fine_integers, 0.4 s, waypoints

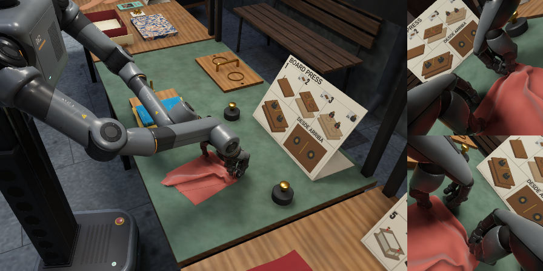R 666 -133 23, -12 -11 -99, 70 69 -16, 0, tips 16 44 121, 24 56 124, 6 56 124, -13 52 121. L 609 -32 26, 0 0 -100, -98 -18 -1, 31, tips 17 -23 124, 26 -70 125, 6 -71 125, -15 -71 121. Base. Camera 510 -953 899, 5 76 -65, 100 -8 -1
66644,-13312,2301,-11854,-28298,2216,0,1598,4390,12119,2428,5556,12389,560,5640,12377,-1299,5181,12103,60945,-3179,2569,-24137,20025,-23,3111,1720,-2322,12375,2566,-7035,12454,560,-7131,12456,-1471,-7077,12122,0,0,0

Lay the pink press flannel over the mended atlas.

66710,-13317,2309,-12058,-28194,2206,0,2188,7126,10581,2229,3678,11494,560,4811,11962,-1316,5263,12105,60961,-3120,1958,-24147,19855,-242,3170,1719,-2230,12357,2577,-7062,12459,560,-7064,12400,-1515,-7065,12126,2,1,2
